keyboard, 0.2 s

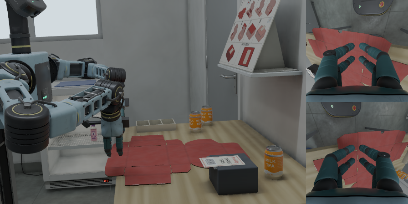R -141 355 1107, -2 92 40, -4 -40 92, 9, tips 19 -13 131, 19 13 131, -19 13 131, -19 -12 131. L -155 354 1360, 2 92 -39, -5 40 92, 10, tips 19 13 131, 19 -13 131, -19 -13 131, -19 12 131. Base. Camera 433, -1 18 98, 100 5 0

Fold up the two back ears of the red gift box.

R> r2 w18 i3 x1 L> d1 s17 k3 x1
